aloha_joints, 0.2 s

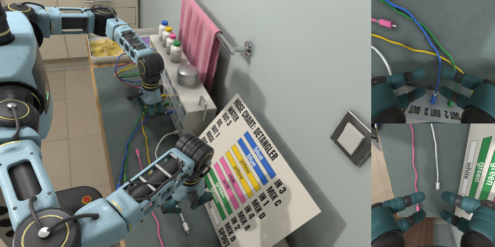R joints 75 82 -76 111 87 -89 29, 417 -384 910, 0 0 -100, 100 0 0, 24, tips 19 -20 109, 19 20 109, -19 20 109, -19 -20 109. L joints 80 24 -90 99 80 -87 -4, 438 36 859, 1 0 -100, -19 98 0, 23, tips 19 20 109, 19 -20 109, -19 -20 110, -19 20 109. Torso joints 659. Base. Camera 224 -723 1590, 31 65 -69, 93 -34 10
[1.394, 0.421, -1.577, 1.721, 1.392, -1.515, -0.070, 0.21, 0.019, 0.020, 0.109, 0.019, -0.020, 0.109, -0.019, -0.020, 0.110, -0.019, 0.020, 0.109, 1.305, 1.436, -1.334, 1.943, 1.525, -1.556, 0.504, 0.22, 0.019, -0.020, 0.109, 0.019, 0.020, 0.109, -0.019, 0.020, 0.109, -0.019, -0.020, 0.109, 0.659, 0.000, 0.000, 0.000]

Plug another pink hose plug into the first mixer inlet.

[1.405, 0.389, -1.588, 1.754, 1.399, -1.517, 0.180, 0.21, 0.019, 0.020, 0.109, 0.019, -0.020, 0.109, -0.019, -0.020, 0.110, -0.019, 0.020, 0.109, 1.307, 1.437, -1.332, 1.943, 1.527, -1.560, 0.504, 0.22, 0.019, -0.020, 0.109, 0.019, 0.021, 0.109, -0.019, 0.021, 0.109, -0.019, -0.021, 0.109, 0.658, 0.000, 0.000, 0.000]
